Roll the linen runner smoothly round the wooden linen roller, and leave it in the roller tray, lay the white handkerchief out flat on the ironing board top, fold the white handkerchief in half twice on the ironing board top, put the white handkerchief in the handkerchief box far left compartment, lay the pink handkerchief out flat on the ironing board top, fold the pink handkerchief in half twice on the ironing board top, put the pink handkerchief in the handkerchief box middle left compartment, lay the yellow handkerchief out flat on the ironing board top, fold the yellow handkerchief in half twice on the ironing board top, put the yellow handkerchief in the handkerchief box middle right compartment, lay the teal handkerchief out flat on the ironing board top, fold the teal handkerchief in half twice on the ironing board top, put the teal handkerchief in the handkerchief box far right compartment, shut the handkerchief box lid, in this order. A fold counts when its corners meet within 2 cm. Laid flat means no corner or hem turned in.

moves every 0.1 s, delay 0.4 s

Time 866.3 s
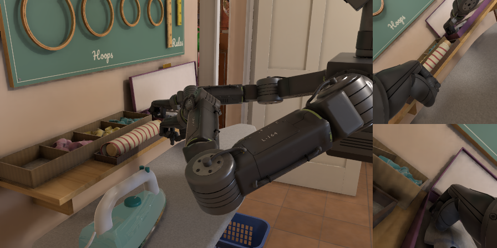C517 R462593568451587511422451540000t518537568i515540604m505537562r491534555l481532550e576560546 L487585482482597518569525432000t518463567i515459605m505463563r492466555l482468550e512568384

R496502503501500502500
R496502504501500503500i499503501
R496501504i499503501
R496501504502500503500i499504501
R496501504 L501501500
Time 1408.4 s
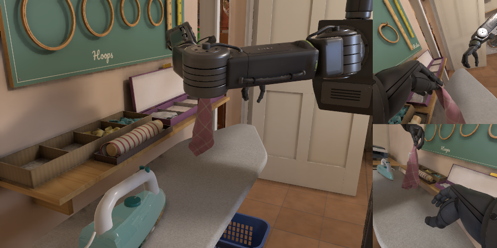C517 R564571564479585452403477502034t513516604i518562605m503563605r489563602l477565592e666518596 L512538519536588530509528405000t511461605i522461605m504458607r489462602l477460592e509521412

hold
hold
hold
hold
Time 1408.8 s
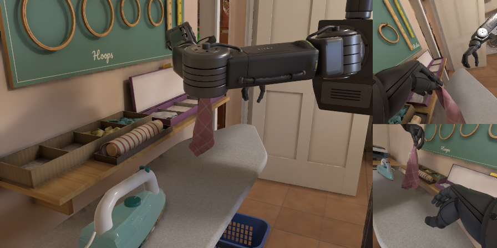C517 R564571564479585452403477502034t513516604i518562605m503563605r489563602l477565592e666518596 L512538519536588530509528405000t511461605i522461605m504458607r489462602l477460592e509521412

hold
hold
hold
hold
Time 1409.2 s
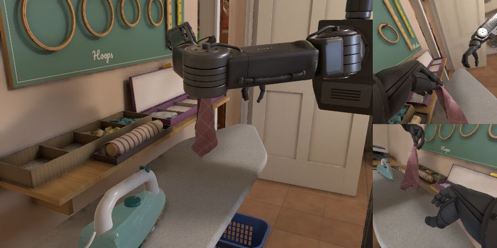C517 R564571564479585452403477502034t513516604i518562605m503563605r489563602l477565592e666518596 L512538519536588530509528405000t511461605i522461605m504458607r489462602l477460592e509521412

hold
hold
hold
hold
hold
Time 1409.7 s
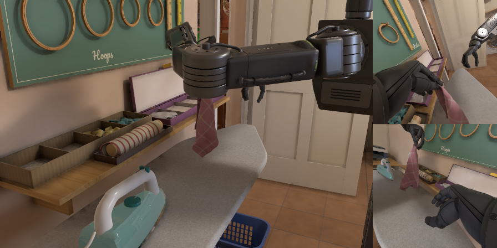C517 R564571564479585452403477502034t513516604i518562605m503563605r489563602l477565592e666518596 L512538519536588530509528405000t511461605i522461605m504458607r489462602l477460592e509521412

hold
hold
hold
hold
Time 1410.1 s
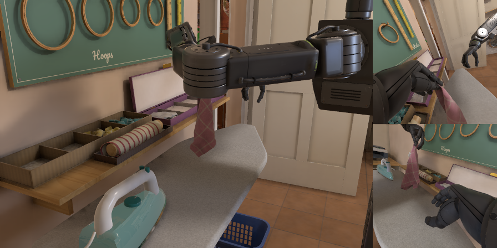C517 R564571564479585452403477502034t513516604i518562605m503563605r489563602l477565592e666518596 L512538519536588530509528405000t511461605i522461605m504458607r489462602l477460592e509521412

hold
hold
hold
hold
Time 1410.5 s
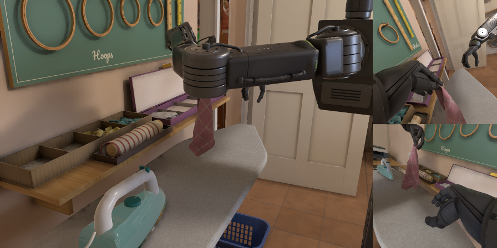C517 R564571564479585452403477502034t513516604i518562605m503563605r489563602l477565592e666518596 L512538519536588530509528405000t511461605i522461605m504458607r489462602l477460592e509521412

hold
hold
hold
hold
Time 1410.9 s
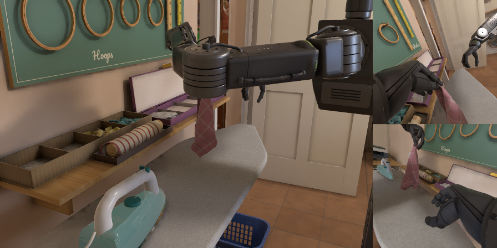C517 R564571564479585452403477502034t513516604i518562605m503563605r489563602l477565592e666518596 L512538519536588530509528405000t511461605i522461605m504458607r489462602l477460592e509521412

hold
hold
hold
hold
hold
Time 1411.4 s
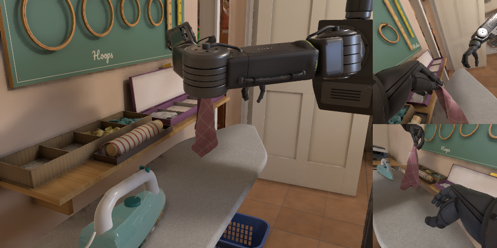C517 R564571564479585452403477502034t513516604i518562605m503563605r489563602l477565592e666518596 L512538519536588530509528405000t511461605i522461605m504458607r489462602l477460592e509521412

hold
hold
hold
hold
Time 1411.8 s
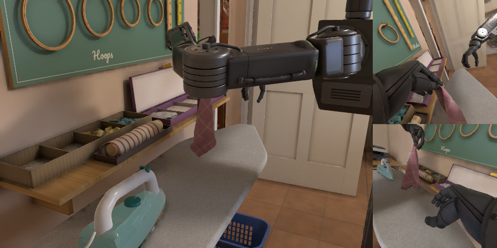C517 R564571564479585452403477502034t513516604i518562605m503563605r489563602l477565592e666518596 L512538519536588530509528405000t511461605i522461605m504458607r489462602l477460592e509521412

hold
hold
hold
hold
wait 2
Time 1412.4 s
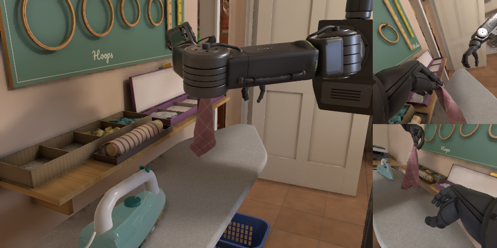C517 R564571564479585452403477502034t513516604i518562605m503563605r489563602l477565592e666518596 L512538519536588530509528405000t511461605i522461605m504458607r489462602l477460592e509521412

hold
hold
hold
R491503499497497497500t500499500 L504500500500507501500e499498504
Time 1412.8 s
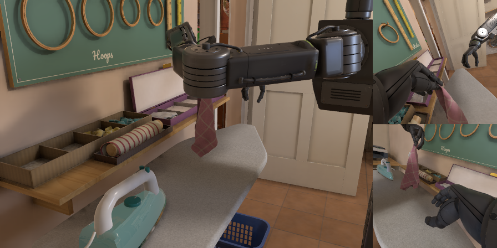C517 R564571564479585452403477502034t513516604i518562605m503563605r489563602l477565592e666518596 L512538519536588530509528405000t511461605i522461605m504458607r489462602l477460592e509521412

R482505500493493495500i500501500r500501500l500501500e468496512 L507499500500513502500
R474508500490490493500 L509498501500518503500
R470510501488489493500t500499500m500501500 L510498501500520503500
R469509500488490493500 L510497501500521503500
R469509498488490493500t500499500i500501500l500501500 L511497500500521503500e496500520
R469510497488490493500 L511498501500521503500
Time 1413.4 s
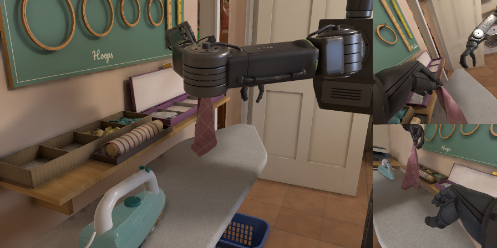C517 R562571564482584449402479501034t513516604i518563605m503563605r489563602l477565592e662517597 L513538519537589528505528404000t511461605i522461605m504458607r489462602l477460592e508521413

R469511496487490493500t500499500m500501500r500501500e449516503 L511498501501521503500
R468511497487490493500e449522500 L511498502500522503500
R468510498487490493500t500499500i500501500r500501500l500501500e451526496 L510498501500522503500
R469508498488489493500e452527493 L510497501500521504500i495509496
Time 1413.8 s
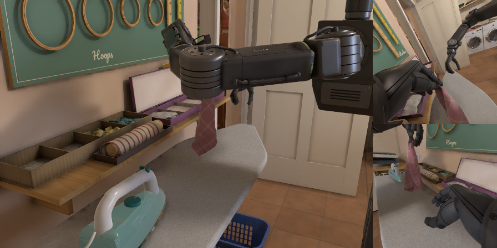C517 R553574564495578438401487491036t512515604i518563605m503564605r489564602l477566592e647518601 L515537520539590520483528405000t511461605i522461605m504458607r489462602l477460592e507522419

R470508498488489493500t500499500r500501500e451528490 L510497501500521504500e499491523
R471509497488490493500e451529486 L511498501500521504500e498488523
R471509497488490493500t500499500i500501500m500501500r500501500l500501500e449530482 L511497502500521503500e499483523
R470510498488490493500e447530476 L511497502500521503500e500481524
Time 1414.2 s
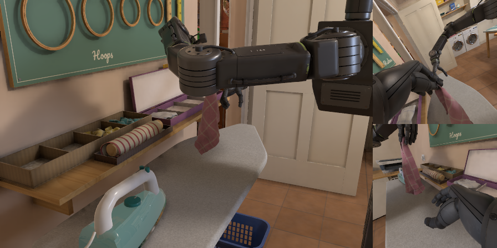C517 R544577563509569428402493482038t512514604i518564605m503565605r489565602l477566592e631523602 L518537520540591511461527412000t511460604i522461604m504457608r489462602l477460592e506523426

R472510499488490493500e446528472 L511497502500520503500e500475522
R480507499e459521477 L508498501500515503500e501478516
R489504498495496497500e476512485 Le501484509
hold
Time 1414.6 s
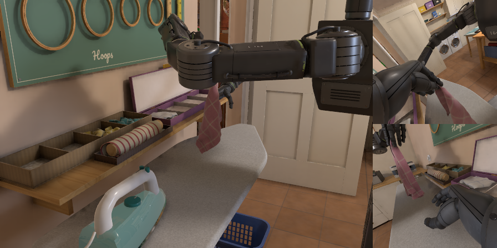C517 R535579563522557421404497471039t512514604i518565605m503565605r489566602l477567592e616531598 L521536520537593502442525423000t510460604i522461604m504456608r489462602l477460592e506519433

hold
hold
hold
hold
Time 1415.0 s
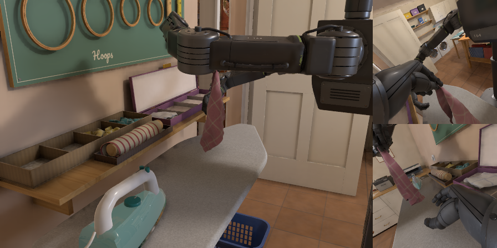C517 R528581563533547418407500463040t512513604i518566605m503566605r489566602l477568592e603539591 L523535521535594496428524434000t510460604i522461604m503456608r489462602l477460592e506513438

hold
hold
hold
hold
